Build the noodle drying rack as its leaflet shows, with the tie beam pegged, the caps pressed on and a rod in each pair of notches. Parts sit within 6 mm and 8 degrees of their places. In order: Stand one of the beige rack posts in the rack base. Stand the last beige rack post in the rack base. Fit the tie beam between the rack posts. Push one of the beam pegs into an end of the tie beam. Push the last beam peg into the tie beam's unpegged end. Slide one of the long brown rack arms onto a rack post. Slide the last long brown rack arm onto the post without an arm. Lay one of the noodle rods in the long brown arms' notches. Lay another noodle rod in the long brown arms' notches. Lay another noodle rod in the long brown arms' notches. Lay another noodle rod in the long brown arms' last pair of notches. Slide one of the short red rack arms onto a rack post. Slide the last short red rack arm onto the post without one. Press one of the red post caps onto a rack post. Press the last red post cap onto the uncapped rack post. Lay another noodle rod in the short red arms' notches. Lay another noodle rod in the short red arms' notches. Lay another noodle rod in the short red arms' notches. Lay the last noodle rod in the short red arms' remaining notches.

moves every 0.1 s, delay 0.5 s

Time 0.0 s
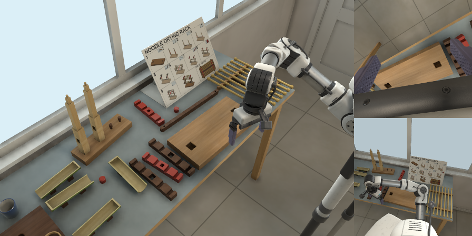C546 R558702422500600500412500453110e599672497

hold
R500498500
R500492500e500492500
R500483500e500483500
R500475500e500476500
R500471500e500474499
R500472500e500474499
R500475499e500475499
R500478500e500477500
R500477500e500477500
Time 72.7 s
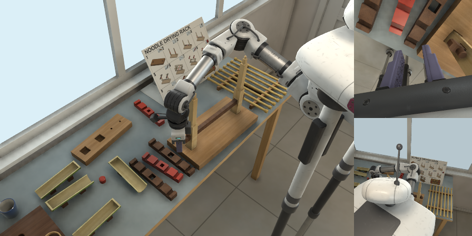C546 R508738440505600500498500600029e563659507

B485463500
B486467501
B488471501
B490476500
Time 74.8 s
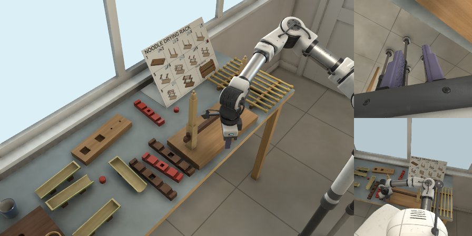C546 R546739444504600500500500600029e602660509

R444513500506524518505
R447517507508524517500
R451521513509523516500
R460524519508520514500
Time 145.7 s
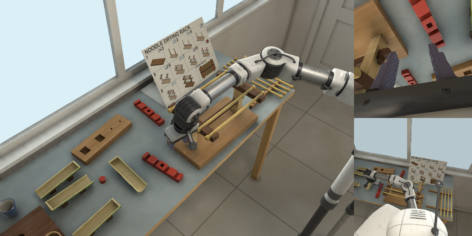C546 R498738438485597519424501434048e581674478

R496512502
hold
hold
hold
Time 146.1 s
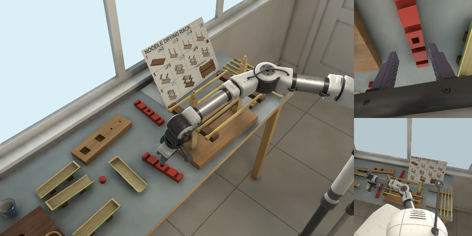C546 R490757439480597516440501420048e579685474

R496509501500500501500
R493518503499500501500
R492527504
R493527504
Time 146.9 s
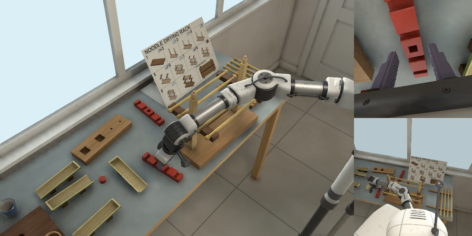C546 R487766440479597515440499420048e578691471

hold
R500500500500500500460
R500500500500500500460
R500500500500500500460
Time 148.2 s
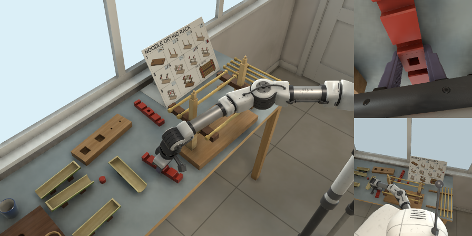C546 R485774441479597515440499420033e578696467

R500459500
R501446499500501500500
R502435501
R504430503500502500500
R505431505
R506432506500502499500
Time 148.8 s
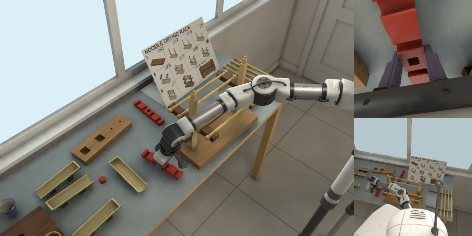C546 R485765441479597515440499420033e578689470

R506430509500502499500
R509430512500502500500
R512431516500502500500
R516437520
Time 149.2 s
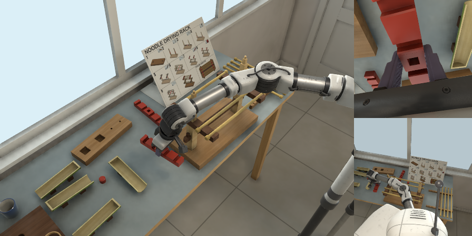C546 R486739442479596515439499421033e580675474

R519444521500502499500
R522452525
R525458529500502500500
R530465534500502500500
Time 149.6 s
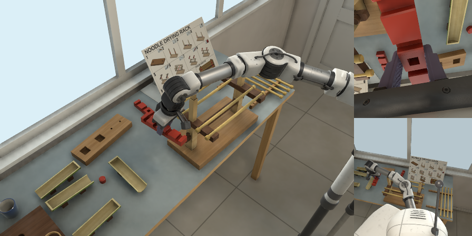C546 R489712446479596516437499422033e583661477

R534470538
R538477541500502499500
R542482543500502499500e534497544
R546489545500502499500e538503547
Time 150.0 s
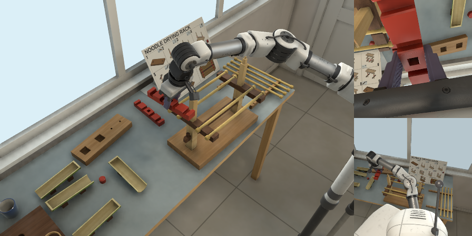C546 R497690455480597516435499424033e590650485

R549495547500502499500e544504547
R552499548500502499500
R553500548499502499500
R554502547499502499500
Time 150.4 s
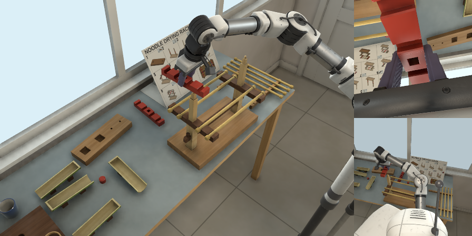C546 R511678470480596517433499425033e603644501

R556504545
R558506543500502499500
R557505541
R550506535
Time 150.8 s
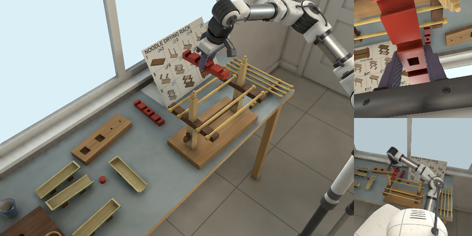C546 R531676489481596518432500427033e623645519

R540506529500501500500
R526508519
R515510511e520502503
R506514504e511500501
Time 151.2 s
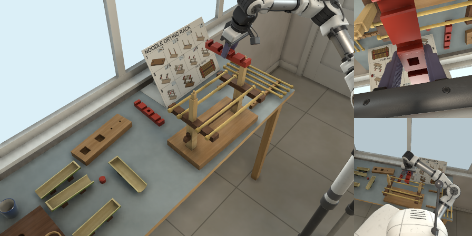C546 R553677506482597518430500429033e647648531

R502515501e505503502
R500511500
R500505500
hold
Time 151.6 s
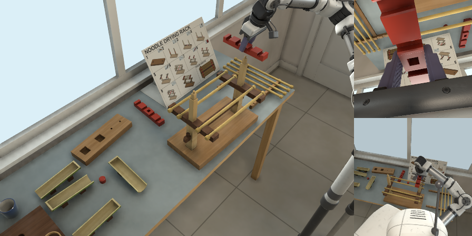C546 R568680517481597518429500429033e660651535

hold
hold
R500504500
R500508500499501500500
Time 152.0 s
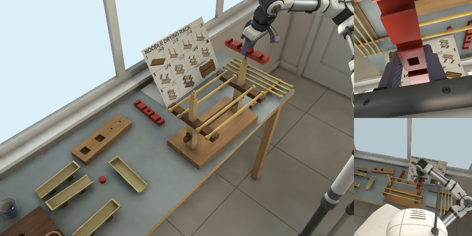C546 R568685517482597518429500429033e662652535

R501512500
R500513500
R500513500
R499512499
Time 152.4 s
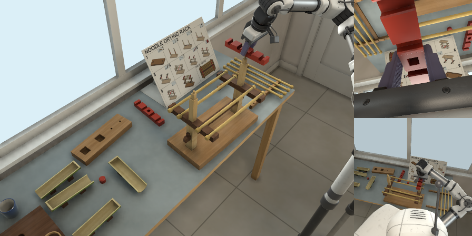C546 R569686517482597518429500429033e662652535

R500511499
R500511499
R500511500
R500510500
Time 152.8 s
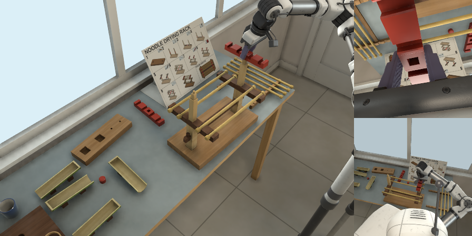C546 R569691517482597518429499430033e662655536

hold
R501502499
hold
R500501500
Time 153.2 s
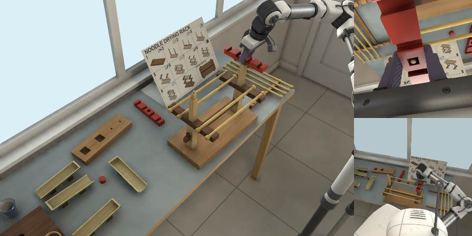C546 R569695517482597518429499430033e663657537

hold
R500501500500500499515
R500501500
hold
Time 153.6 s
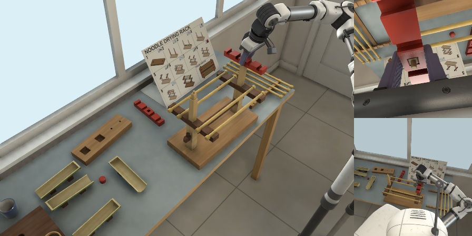C546 R569697517482597518429499430033e663657537

R500501500500500500500
hold
hold
hold
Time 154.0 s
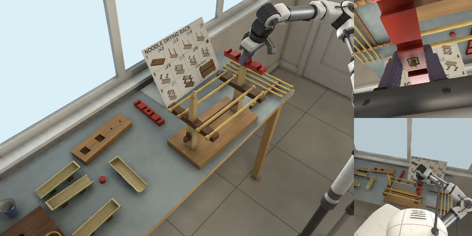C546 R569697517482597518429500430033e662657537

hold
R501492499
R503483498
R504473498
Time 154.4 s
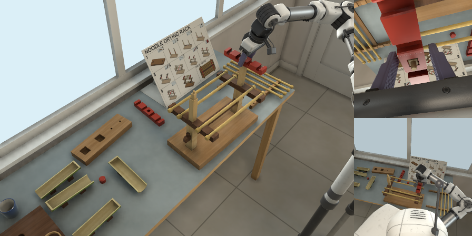C546 R569697517482597518429500430048e663657537

R504469498
R502472499
R501480499
R500489500
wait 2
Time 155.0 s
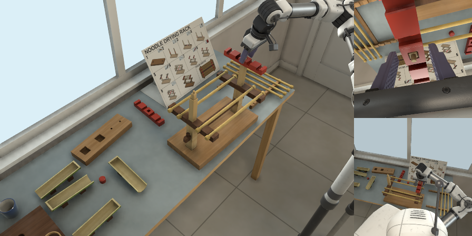C546 R570689516482597518429500430048e663653536

hold
hold
hold
B500503501
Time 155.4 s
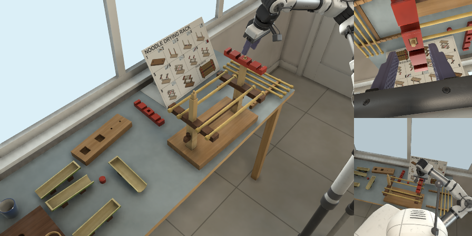C546 R570682516482597518429500430048e663650535

B500507501
B500512500
B500516500
B500521500
B499526500
B499530499
B499534500
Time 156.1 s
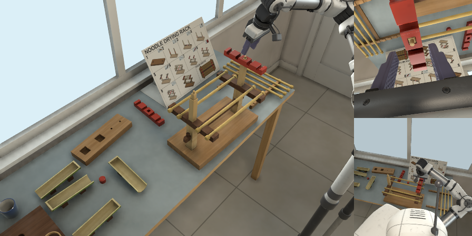C546 R569682515482597518429500430048e660650533

B500537500
B500540500
B500542499
B499545500
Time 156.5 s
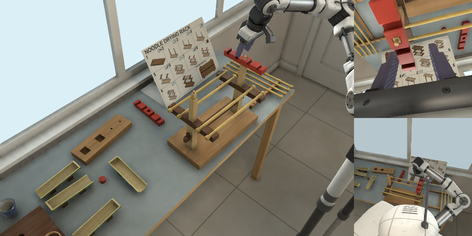C546 R561682511482597518429500430048e652651529

B499546500
B499547500
B500547500
B500547500
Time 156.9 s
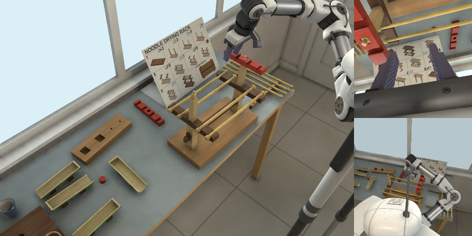C546 R548682504482597518429500430048e638651521

B500546500
B499545499
B499544499
B499542500
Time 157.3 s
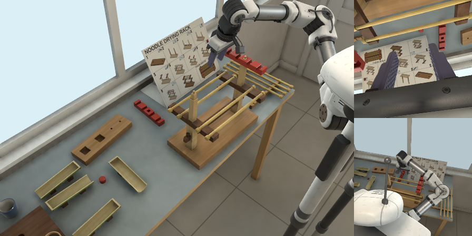C546 R532682495482597518429500430048e622650512

B500539500
R500500500 B500535500
B500531500
B499527500
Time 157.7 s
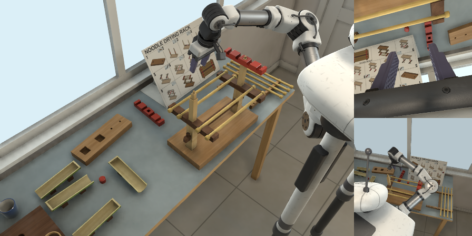C546 R516682486482597518429500430048e606650504

B500524500
B500519500
B500514500
B500509500
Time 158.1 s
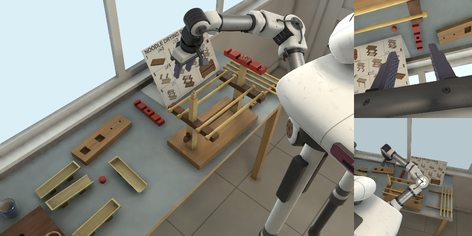C546 R502682479482597518428500430048e593650497

hold
hold
hold
hold
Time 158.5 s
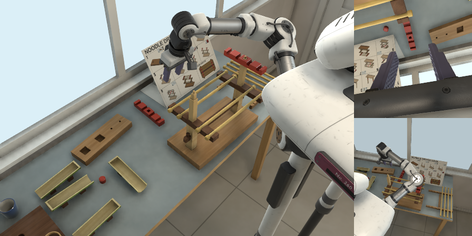C546 R494682474482597518429500430048e586650493

hold
hold
R497508505
R494517510499500499500
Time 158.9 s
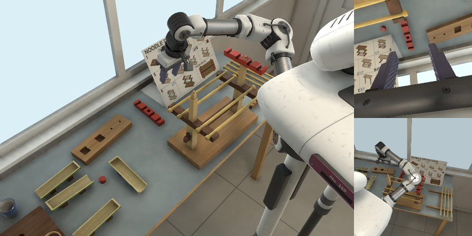C546 R493682474482597518428500430048e585650492

R489530517497500497500
R484540522496501496500
R478547525495501496500
R472548526495501495500
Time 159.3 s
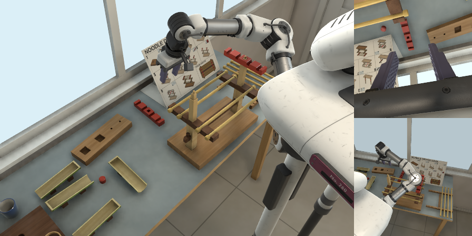C546 R493682474482597518429500430048e585651493

R469549528495501495500
R469549530495501494500
R472550532494501495500
R476551533495501495500
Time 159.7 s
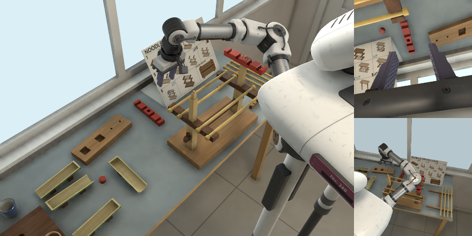C546 R488695481487598514428500431048e580659495

R483553534496501496500
R488554533497500497500
R493556532
R496557531
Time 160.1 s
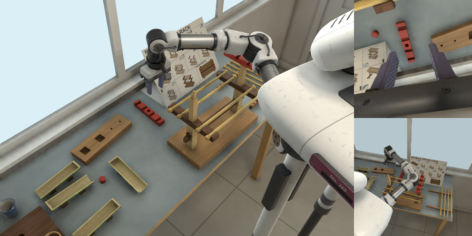C546 R476715492495600506427500431048e567669495

R499553527
R501546521
R500534514
R500523508
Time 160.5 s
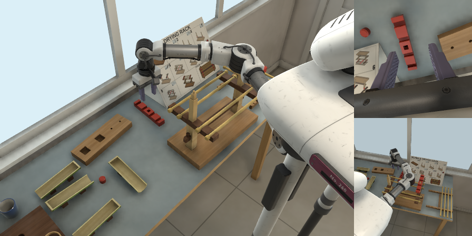C546 R469736505500600500427500432048e558681494

R499511504
hold
hold
R500500500
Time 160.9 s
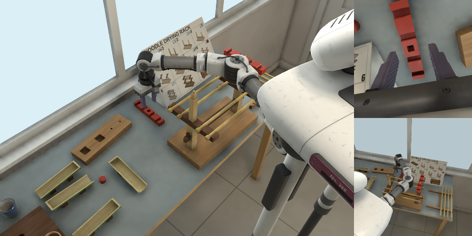C546 R469756515500600500427500432048e556690493

hold
hold
hold
R501500501
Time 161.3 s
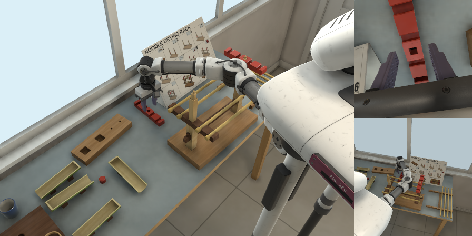C546 R469761517500600500427500432048e556692493

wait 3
R498510502
R496520504
R495528505
R495528506
R496524505
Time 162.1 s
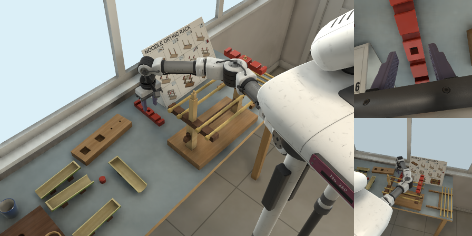C546 R469761517500600500427500432048e556692493

R497517503500500500500
R499509501
hold
hold
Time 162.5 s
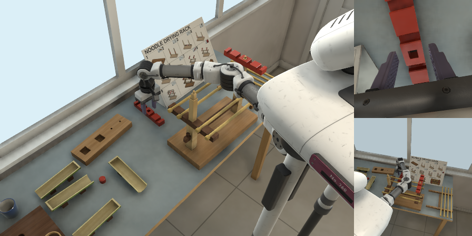C546 R467770519500600500427500432048e552697491

R500500500500500500460
R500500501500500500460
R500500500500500500460
hold
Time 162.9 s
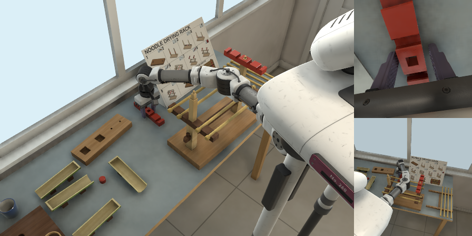C546 R467775519500600500427500432048e550699489

hold
R500500501500500500463
hold
hold
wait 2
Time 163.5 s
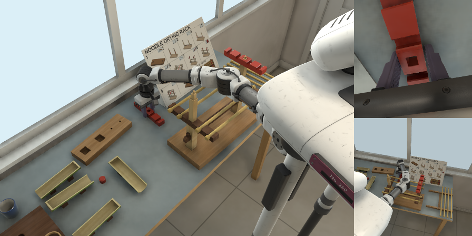C546 R467775519500600500427500432033e550699489

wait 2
R499491500
R499480500
R500467500
R503459497
R506447494
R508439490
R511433488499499500500
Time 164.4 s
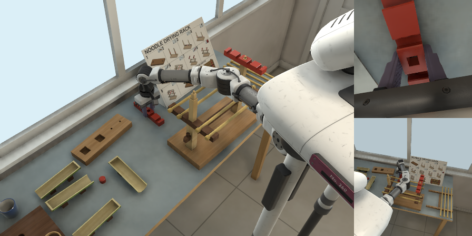C546 R467773520500600500427500432033e551697490

R512431486e518468505
R514432484e517470504
R516435482
R517436480
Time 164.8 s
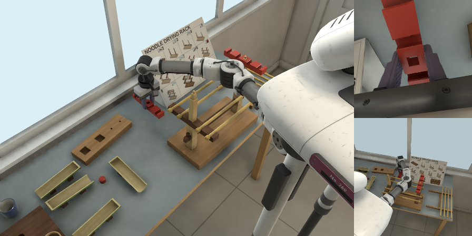C546 R468755518500600500427500432033e556687493

R519437477
R522438474500499500500
R527441472
R532446468
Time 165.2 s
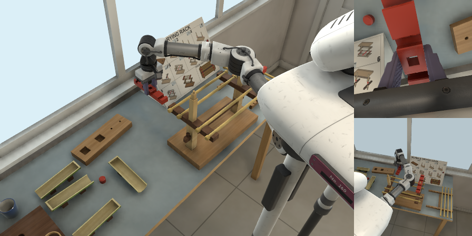C546 R473728512499600500427500431033e563674495

R535451463499499499500
R537459456
R539466452
R542475449
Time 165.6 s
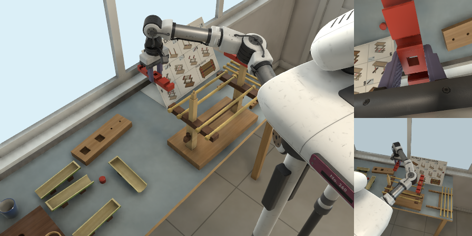C546 R481703503499600501428500431033e571662494

R543483449
R539493455
R531501464
R521508476
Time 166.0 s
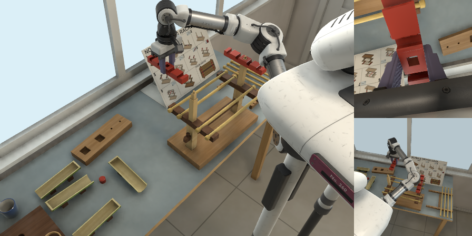C546 R495685488500600501429500430033e583653493

R512512486499499500500
R505515494
R501516499
R500511501e504503501
